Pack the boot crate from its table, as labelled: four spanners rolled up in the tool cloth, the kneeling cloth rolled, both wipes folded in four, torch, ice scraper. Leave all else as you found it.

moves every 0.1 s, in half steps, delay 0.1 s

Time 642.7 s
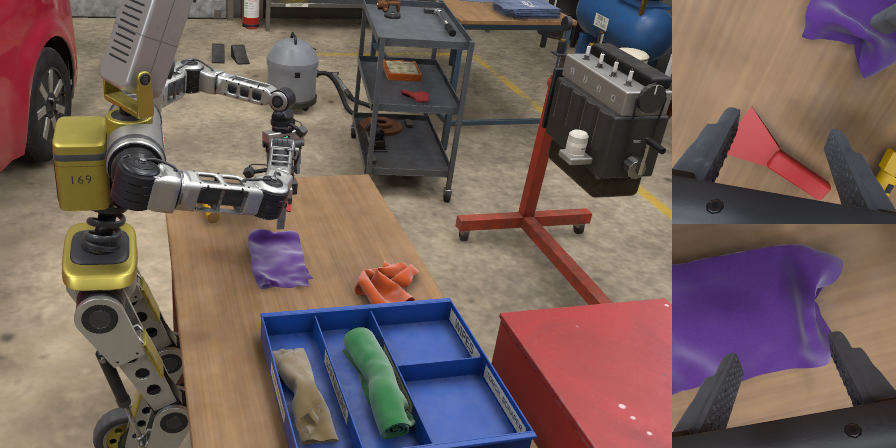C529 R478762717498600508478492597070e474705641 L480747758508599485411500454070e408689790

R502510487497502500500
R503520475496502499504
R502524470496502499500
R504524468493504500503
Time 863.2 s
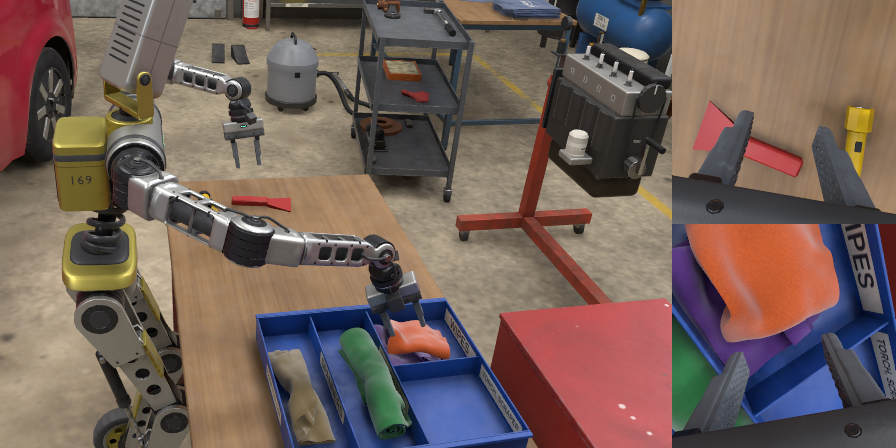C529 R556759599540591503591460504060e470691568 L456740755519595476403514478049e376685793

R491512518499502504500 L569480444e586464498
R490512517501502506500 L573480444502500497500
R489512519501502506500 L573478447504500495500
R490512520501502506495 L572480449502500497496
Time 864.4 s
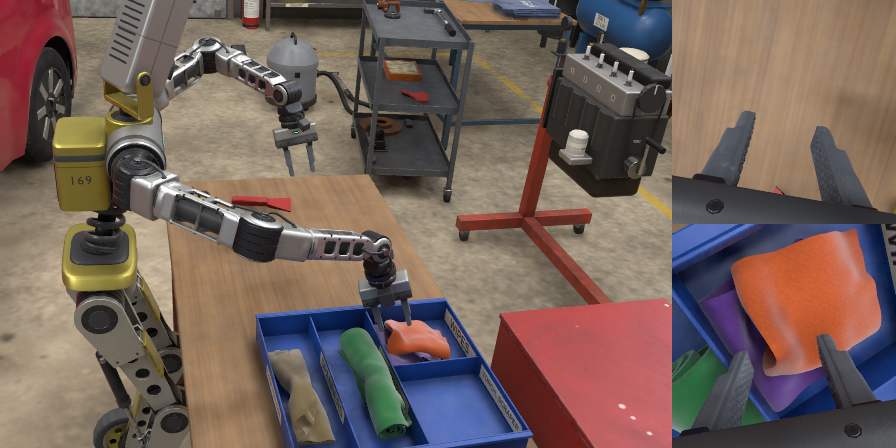C529 R551766609532595501595468501053e474692575 L493729725525595481405520478048e423669780

L500500500500500500496
hold
hold
R499512502500492500500
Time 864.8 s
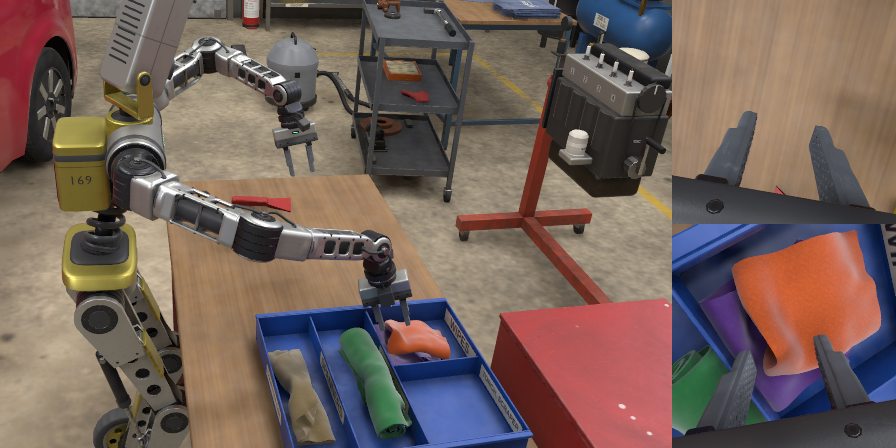C529 R551766609532595501595468501048e474692575 L493729725525595481405520478044e423669780

R496522502498484499496
R495528504498482499500
R496524505501482498500
R504522505501486498500
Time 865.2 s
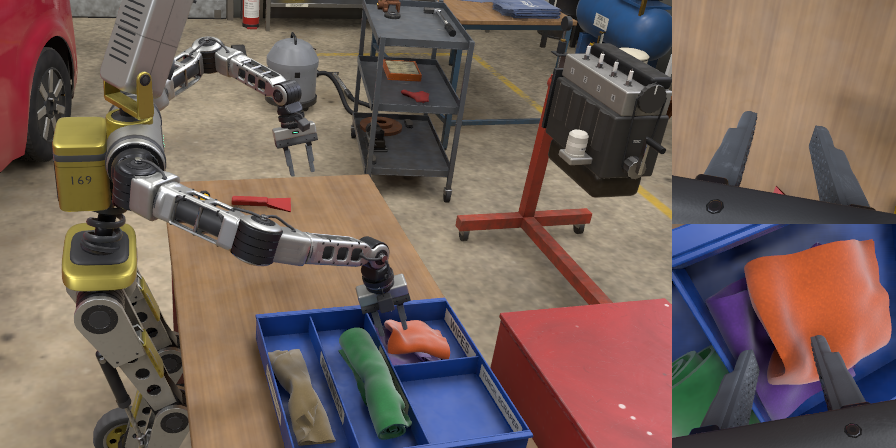C529 R551770610532595504594468512044e474694574 L493729725525595481405520478044e423669780

R510520503500490500500
R514518505500490500500
R510516503500490500493
R506510502
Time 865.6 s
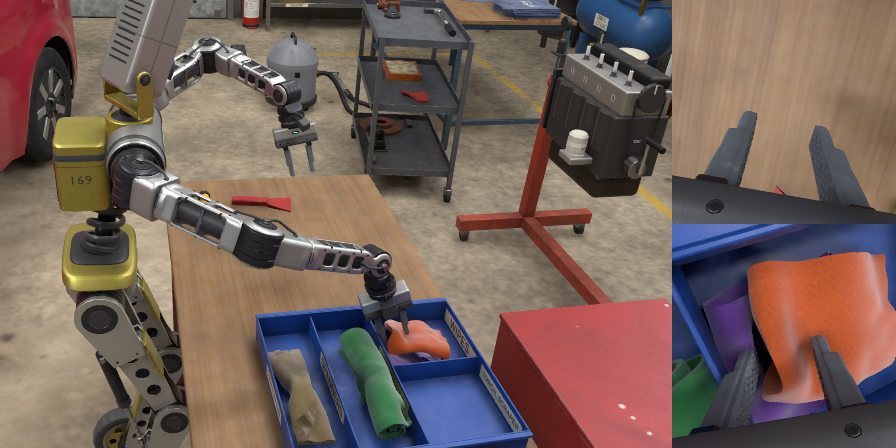C529 R553774611532594507592467519044e474697576 L493729725525595481405520478044e423669780

R506504502500498500493
R504500501
R504498501500500500493
R504498501
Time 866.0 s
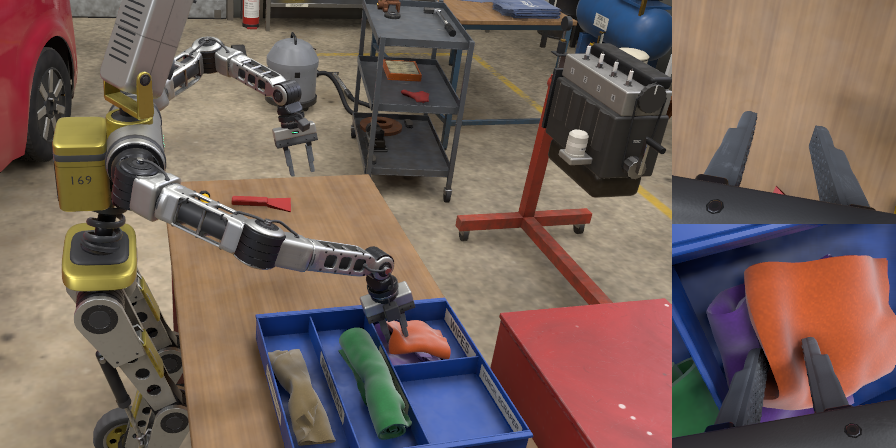C529 R554775611532595507592467521023e475698578 L493729725525595481405520478044e423669780

R503500502500500500493
R503500502
R503500500500500500494
hold
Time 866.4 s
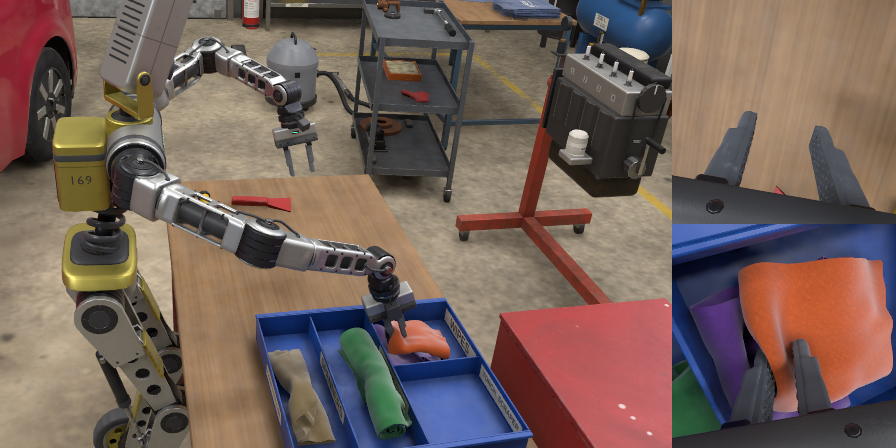C529 R555775611532595507592467521010e475698579 L493729725525595481405520478044e423669780

R500500500500500500496
R500500500
R500500500500500500497
hold
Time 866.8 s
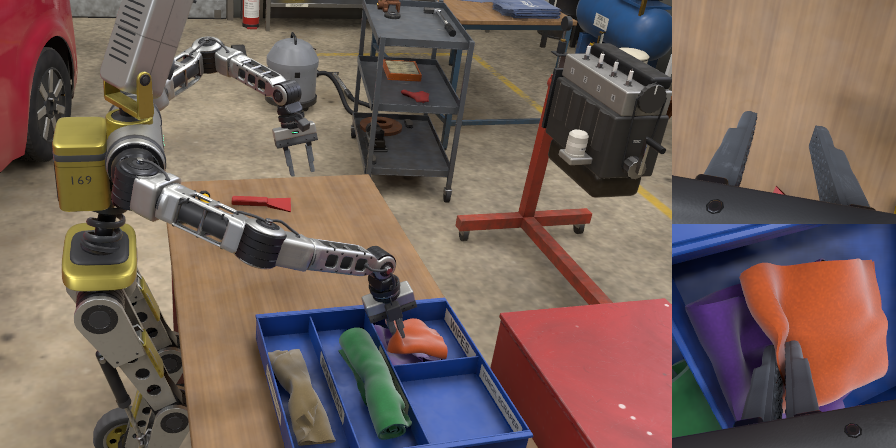C529 R555775611532595507592467521004e475698579 L493729725525595481405520478044e423669780

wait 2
R510484500501500496500
R522468501502502491500
R528460503503502490500
R526460505503500490500
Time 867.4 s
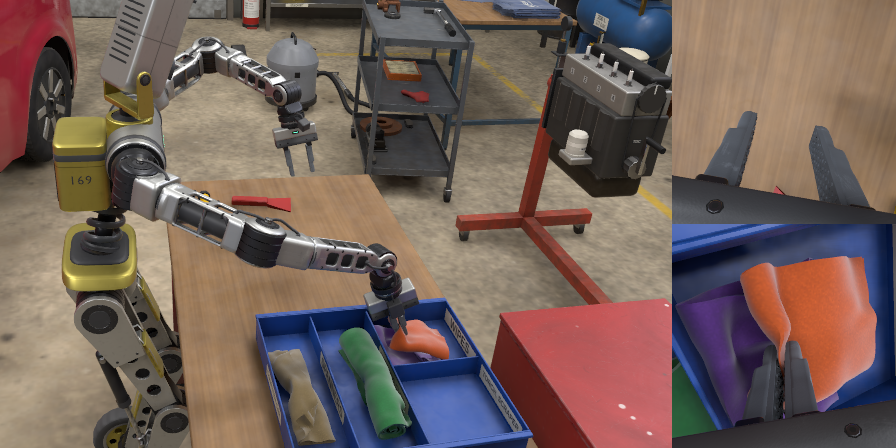C529 R557772611535593508591464520004e475697579 L493729725525595481405520478044e423669780

R526460505503500490500
R528460503503500490500e505482504
R532462501503500490500
R533462502501500488500
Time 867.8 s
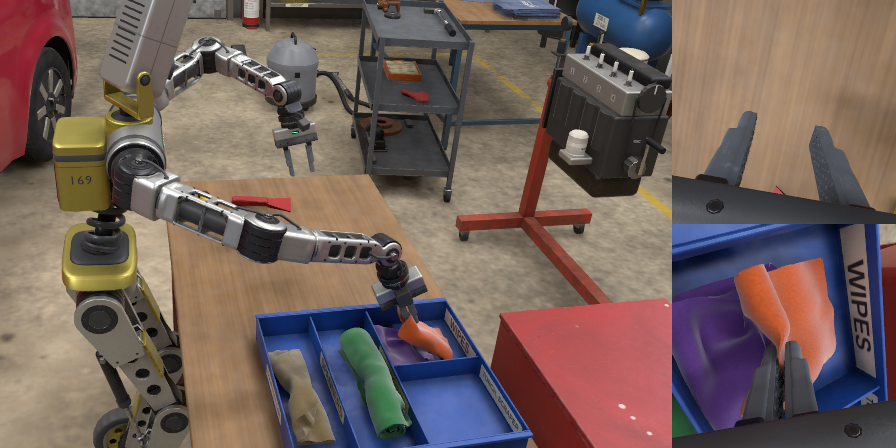C529 R562763612541591509588458519004e476694579 L493729725525595481405520478044e423669780

R530462502501500488500
R528458503503500490500
R523458502503500490500 L500500500
R522458501502500491500
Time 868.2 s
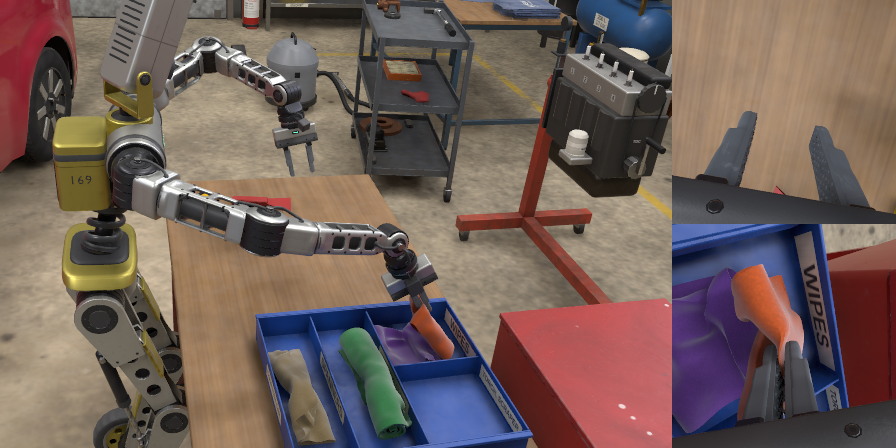C529 R569755612548587511585451519004e477692580 L493729725525595481405520478044e423669780

R521456498502500491500
R520454500503500492500
R510456500
R498456499500500500500
